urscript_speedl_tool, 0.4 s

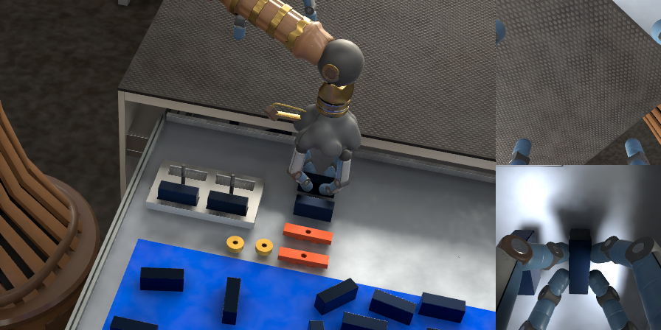R 234 1113 1184, 0 100 0, 83 0 56, 31, tips 0 -25 178, 26 3 178, 2 26 177, -24 -2 177. L 94 871 1424, 0 100 0, -33 0 -94, 195, tips 0 110 179, 110 0 179, 0 -110 179, -110 0 179. Camera 1147, 6 68 74, 100 -8 0

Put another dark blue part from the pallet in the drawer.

speedl(in_tool([0.000, 0.001, 0.000, 0.00, 0.00, 0.00]), a=5) # right
rq_move(204) # right
set_thumb([0.000, -0.031, 0.009]) # right
set_index([0.027, 0.010, 0.006]) # right
set_middle([0.010, 0.030, 0.008]) # right
set_ring([-0.026, -0.010, 0.005]) # right
speedl(in_tool([0.000, 0.000, 0.000, 0.00, 0.00, 0.00]), a=5) # left
rq_move(0) # left
set_thumb([0.000, 0.000, 0.000]) # left
set_index([0.000, 0.000, 0.000]) # left
set_middle([0.000, 0.000, 0.000]) # left
set_ring([0.000, 0.000, 0.000]) # left
